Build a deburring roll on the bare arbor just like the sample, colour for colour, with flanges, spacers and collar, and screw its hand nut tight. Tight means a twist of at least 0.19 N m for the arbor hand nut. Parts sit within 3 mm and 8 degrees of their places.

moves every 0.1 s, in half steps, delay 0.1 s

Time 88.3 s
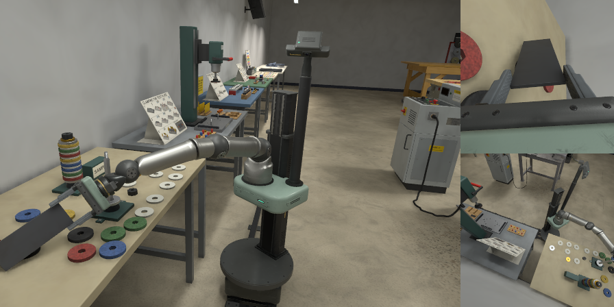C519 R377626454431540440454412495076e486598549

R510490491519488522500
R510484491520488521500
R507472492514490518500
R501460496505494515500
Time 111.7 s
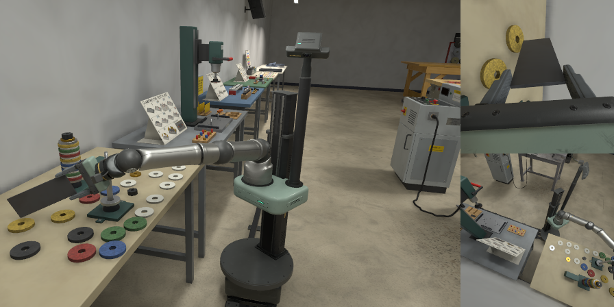C519 R367616486409540493460408497076e492602545

R522436487499482513500e541452494
R524436483499480514500e546450492
R519434490496480516500e539444500
R512434496495478518500e530442512
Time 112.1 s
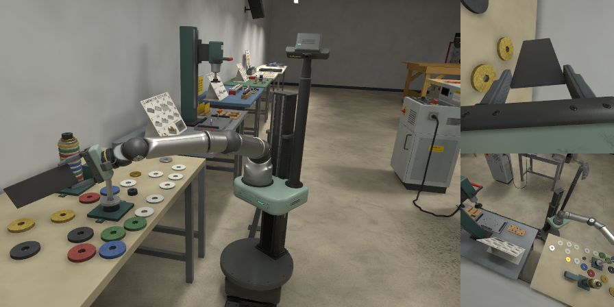C519 R372604483408535481466406493076e500591545

R507432498497476514500e511438528
R500424504498474512500e491430546
R488418515497474507500e468430565
R479420526499474504500e449434581
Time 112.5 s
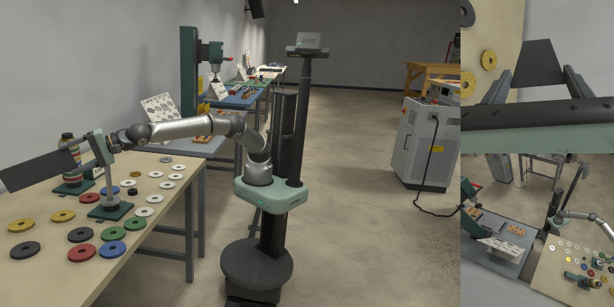C519 R373590482411527463475404489076e502575553

R468450550499476502500e442440595
R462488569500478500500e438450598
R457518571504478495500e430472602
R457528567505478493500
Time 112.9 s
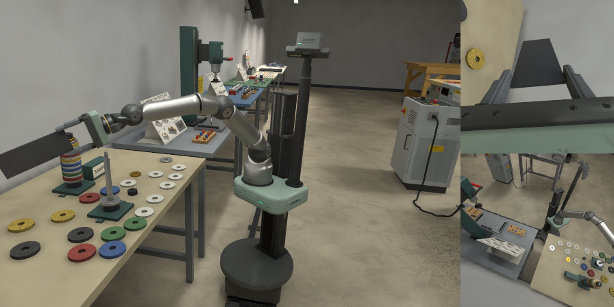C519 R367581492420530447476405482076e489563573

R456538558507478492500
R457540550507478492500
R459548540507480492500
R461552534505482493500
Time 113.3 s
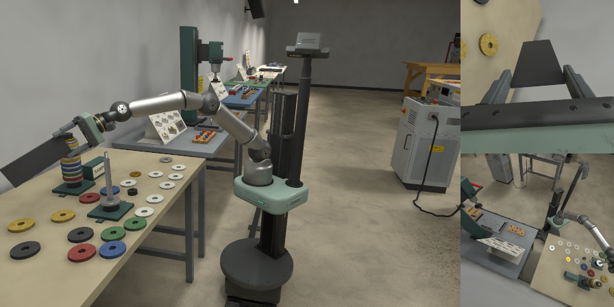C519 R358590505434541438472409470076e474565590

R470554523504484495500
R475550516503486499500
R484538509500490500500
R490528505497494501500
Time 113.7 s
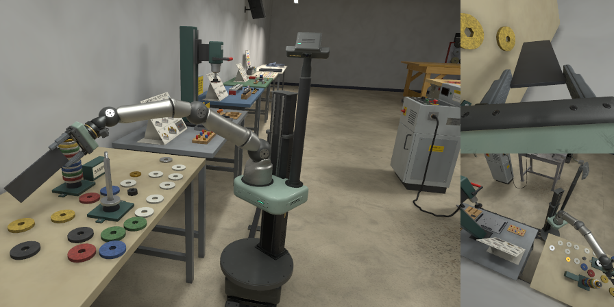C519 R351602510445549432471413461076e463576594

R495512502
R498500499495500502500
R500496500
R500494500496500500500
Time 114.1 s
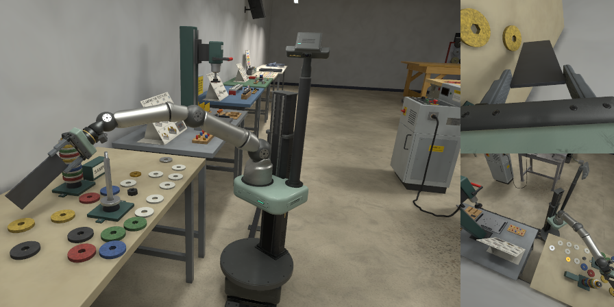C519 R350607511447550431471413460076e460579595

hold
hold
hold
hold
R494506493495498502500
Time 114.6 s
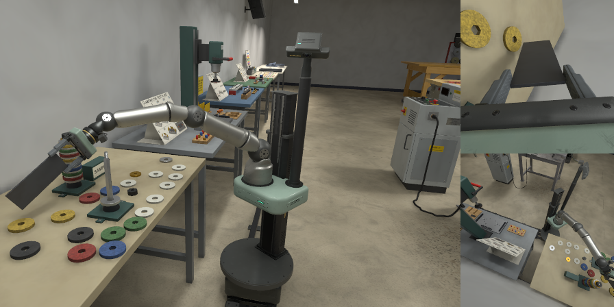C519 R350607511448550431470413460076e460580595

R489522485495496502500
R485540483497494503500
R488542487497492503500
R490536494497496503500
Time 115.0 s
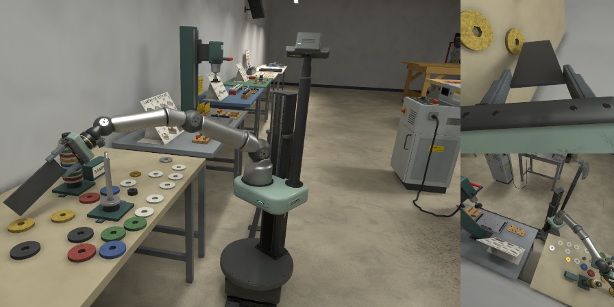C519 R348613509450550429471413459076e457586593

R496524499
R501506503
R501496509497502501500
R504492519500504500500
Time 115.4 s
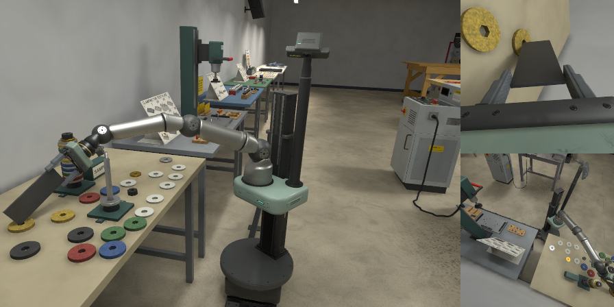C519 R347619508451550428472413459076e456590593

R509488527500506500500
R513486539503510499500
R518486548503510499500
R521488555501508498500
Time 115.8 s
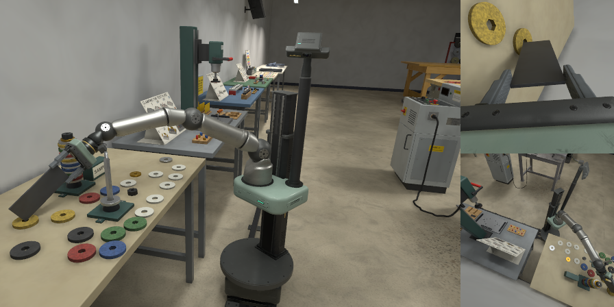C519 R349618514448553433468415458076e459581596

R520492564
R524494565497502501500
R530494561
R539494554
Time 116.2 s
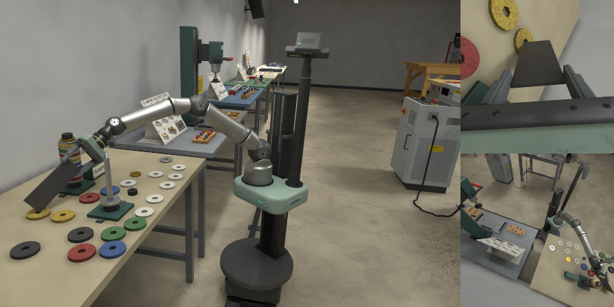C519 R353617527446554436465416458076e464569607

R544496547499500502500
R546498537
R542498525
R534498513
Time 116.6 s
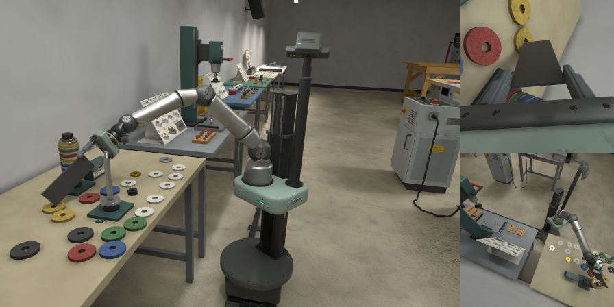C519 R363617538445554436465416458076e470559619

R525498508
R514496503
R506492502497500501500
R502478501
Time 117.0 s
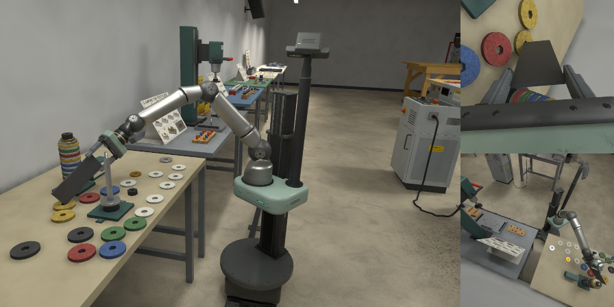C519 R368617540446555436465416458076e473556622

R503464499
R502460505
R507460505497498503500
R510450508
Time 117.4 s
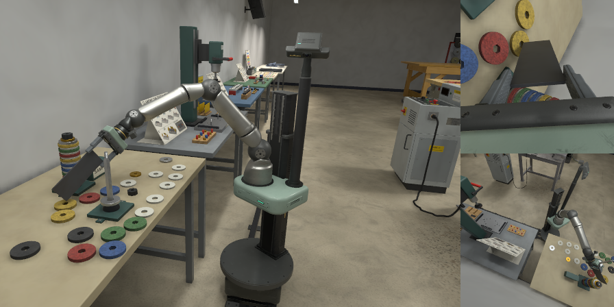C519 R369612541447556436464417457076e476553621

R513438510497496503500
R520420504497494503500
R522410493497494501500
R529404475499494504500
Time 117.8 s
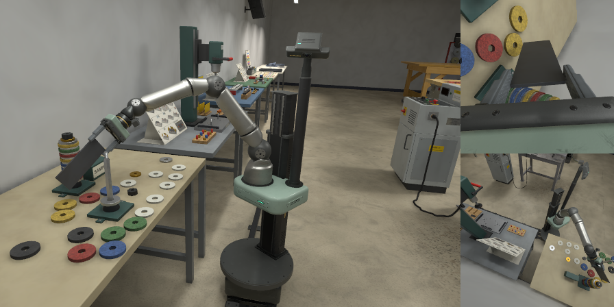C519 R372599543449557435465418455076e482549621

R533404459499492504500
R538412442497490501500
R540424430497488501500
R544436419499488504500
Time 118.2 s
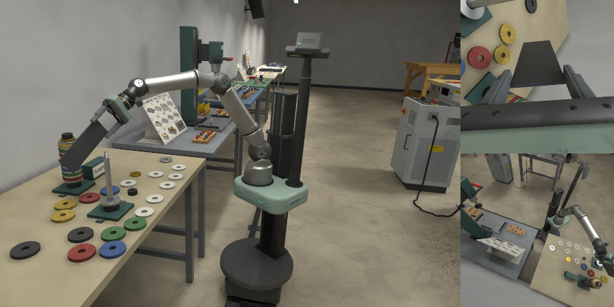C519 R380580535454559433467419452076e487546615

R550446416499488504500
R557462415497488501500
R565474416498486499500
R574486419500486500500
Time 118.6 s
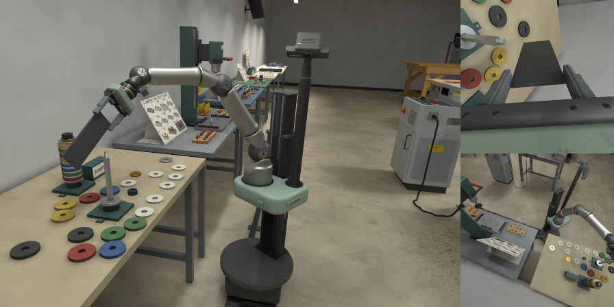C519 R391569516461560430471420447076e489546607

R580496426499486502500
R589508438499486502500
R596518451498486499500
R600528470500486500500
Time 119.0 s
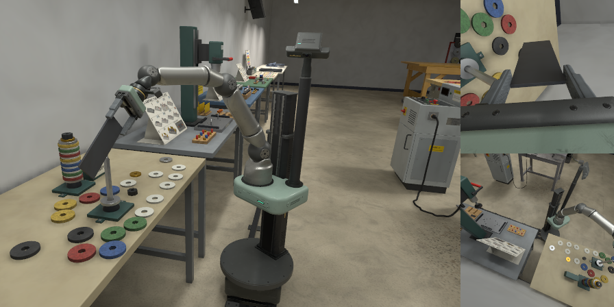C519 R409569500469562428477422442076e495544602

R600534485500488500500
R599540500501488498500
R598544512501488498500
R589542524500490500500
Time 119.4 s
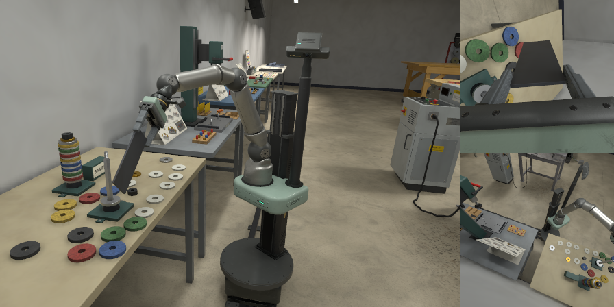C519 R432578496477564427482423438076e506538606

R578538530499492502500
R564536529500494500500
R551530528500496500500
R536522523497496501500
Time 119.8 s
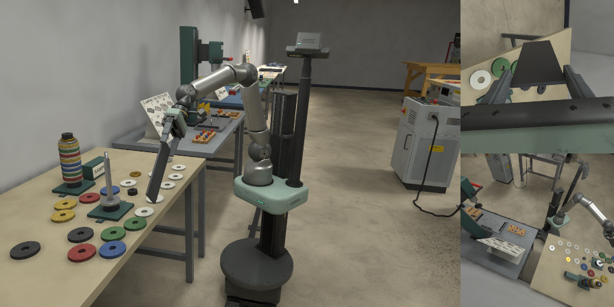C519 R449588502482566427485425436076e517534613

R524516516
R510508508
R503498503498500499500
hold
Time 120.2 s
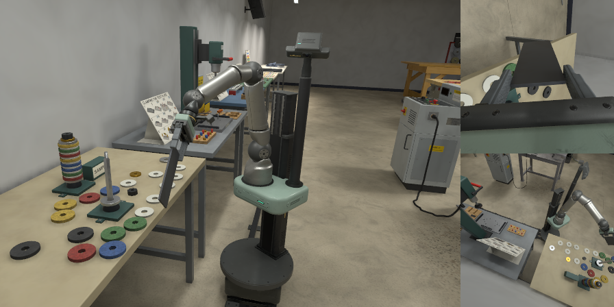C519 R455593505483566427487425435076e522533615

hold
hold
hold
B499499500
B496497500
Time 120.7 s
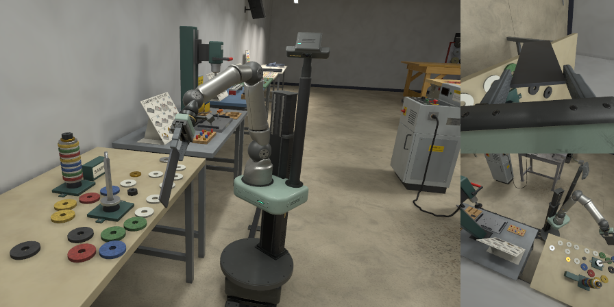C519 R455593505484567427486425435076e522533615

B491495500
B487491500
B483488500
B479486500
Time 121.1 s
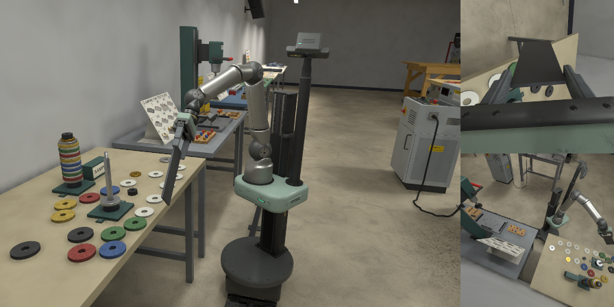C519 R456593511484567427486425435076e523533619

B475483500
B471480500
B468477500
B464475500
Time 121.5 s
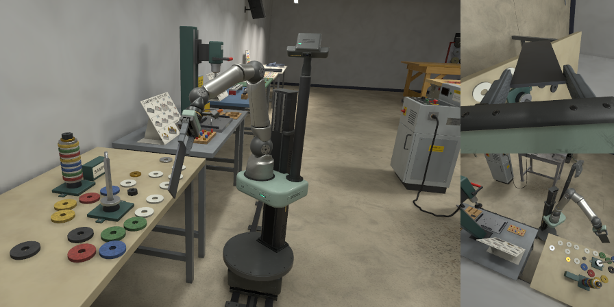C519 R459592525484567427486425435076e526533632

B461473500
B458471500
B455469500
B452467500
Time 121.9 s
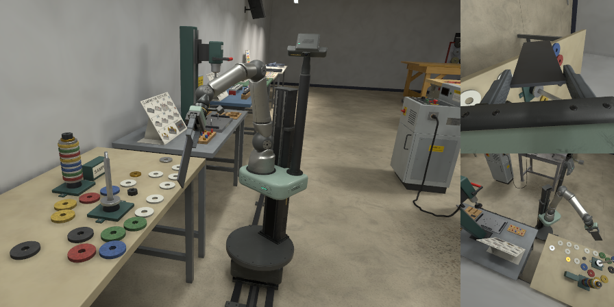C519 R463593546484567427486425435076e530533652

B449466500
B447464500
B446462500
B444461500
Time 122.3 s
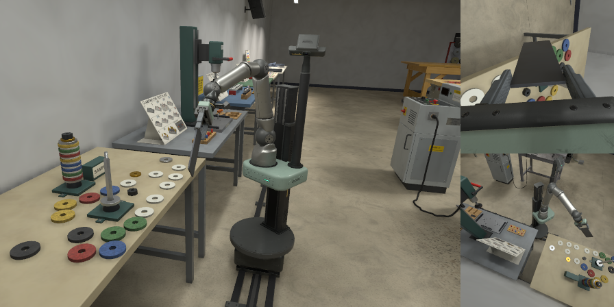C519 R469592573484567427486425435076e536533679

B442461500
B441460500
B441459500
B441459500
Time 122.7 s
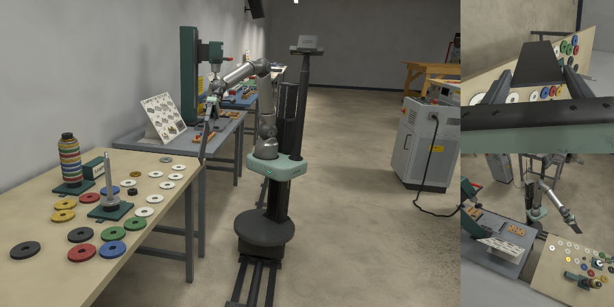C519 R476592604484567427486425435076e542533710

B441459500
B440459500
B441459500
B442460500
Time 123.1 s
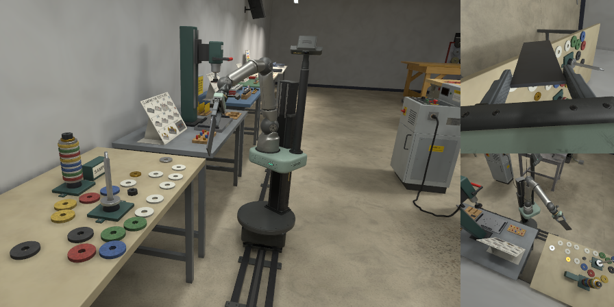C519 R483592636484567427486425435076e549533741

B443461500
B444461500
B446463500
B448464500
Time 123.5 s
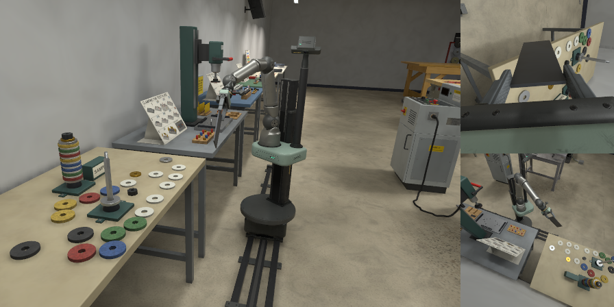C519 R489592667484567427486425435076e555533772

B450466500
B453468500
B456469501
B459471500
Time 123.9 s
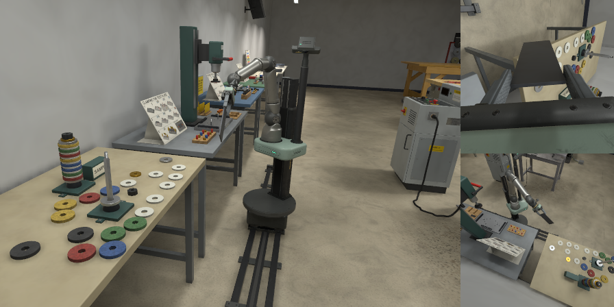C519 R495592692484567427486425435076e561533799

B462474500
B465477500
B468478500
B472480500
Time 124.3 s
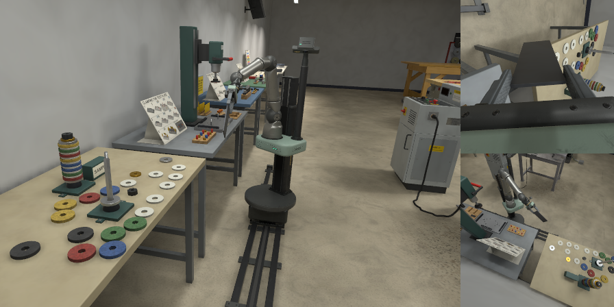C519 R499592712484567427486425435076e566533819

B476484500
B481487500
B485489500
B488492500
